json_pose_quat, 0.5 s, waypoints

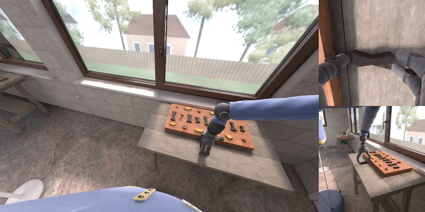R 552 -182 35, 0 0 -100, -100 3 0, 87, tips 0 -56 177, 15 54 178, -15 54 178. Base. Camera 135 18 793, 68 21 -71, 29 -96 -1
{"arm": {"position": [0.552, -0.182, 0.035], "rotation": [0.001, -0.697, 0.717, 0.002], "gripper": 0.087, "thumb": [0.000, -0.056, 0.177], "index": [0.015, 0.054, 0.178], "middle": [-0.015, 0.054, 0.178]}, "base": [0.000, 0.000, 0.000]}

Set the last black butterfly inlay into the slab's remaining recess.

{"arm": {"position": [0.553, -0.183, 0.029], "rotation": [0.002, -0.697, 0.717, 0.001], "gripper": 0.061, "thumb": [0.000, -0.049, 0.177], "index": [0.015, 0.045, 0.178], "middle": [-0.015, 0.045, 0.178]}}
